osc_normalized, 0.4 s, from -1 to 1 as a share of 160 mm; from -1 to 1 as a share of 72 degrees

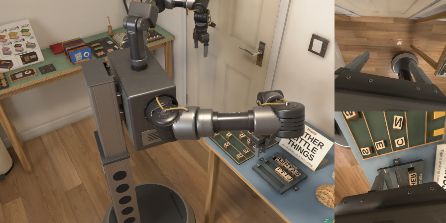R 491 -261 64, 1 -1 -100, 98 18 1, 31. L 524 426 225, 0 0 -100, 0 -100 0, 110. Base. Camera -189 -1001 1070, 25 73 -63, 93 -36 -4

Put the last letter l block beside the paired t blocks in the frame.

[-0.257, 0.561, 0.001, -0.001, 0.002, -0.013, 0.44, 0.000, 0.000, 0.000, 0.000, 0.000, 0.000, -1.00, 0.000, 0.000, 0.000]
